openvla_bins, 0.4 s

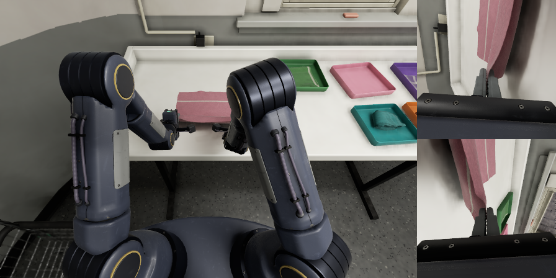R 148 -85 821, 26 -42 87, 0 -90 -44, 2. L -133 -95 833, 8 -44 90, 0 90 44, 2. Base. Head 0 56. Camera 748, 0 -56 -83

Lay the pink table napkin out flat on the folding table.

128 173 136 123 128 128 0 129 172 135 123 127 128 0 128 128 128 128 128
